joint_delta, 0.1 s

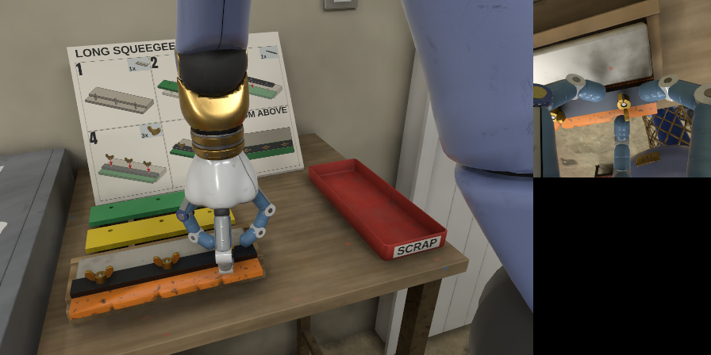R joints -19 23 -25 123 16 37 133, 434 -17 51, 0 0 -100, -87 -49 0, 39, tips 0 -27 133, 24 13 133, -24 14 132. Torso joints 530. Base. Camera 57 170 381, 74 -49 -46, -57 -82 -2

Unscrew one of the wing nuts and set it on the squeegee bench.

R466507461500525504673489t500508500i492496500m507496500 B500500500
